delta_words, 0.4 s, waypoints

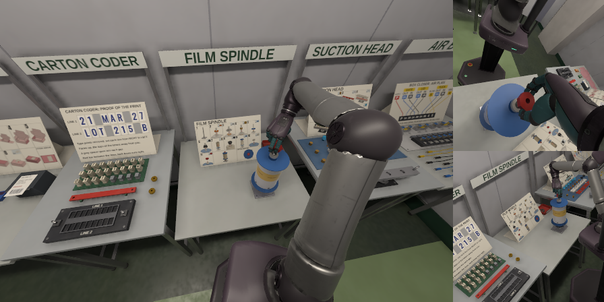R 213 465 440, 0 100 0, -62 0 -78, 38, tips 15 19 124, 23 72 125, 6 72 125, -10 43 56, -22 42 51. Base. Head 13 48. Camera 826, 0 74 67, 100 0 0

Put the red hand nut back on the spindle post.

R left 1 down 11 tipaway 0 close 15t502529492i498484496m500486495r500500500l501499501 B500500500 E500500
